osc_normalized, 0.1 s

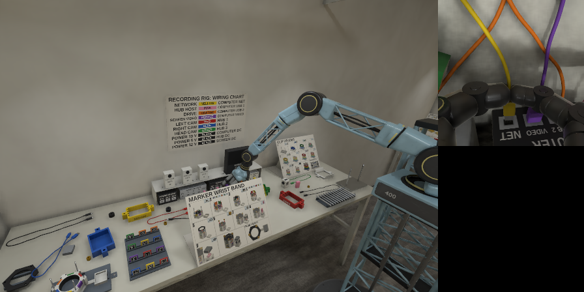R 402 -772 823, 17 -21 -96, 99 2 17, 0, tips 0 -13 158, 30 95 176, 0 8 161, -30 94 177. Base. Camera 1077 231 1636, -43 -81 -39, -89 45 5

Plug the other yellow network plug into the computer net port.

[0.005, -0.007, 0.000, 0.000, 0.000, 0.000, 1.00, 0.000, 0.006, -0.006, 0.000, 0.000, 0.000, 0.000, -0.006, -0.006, 0.000, 0.000, 0.000, 0.000, 0.000, 0.000]
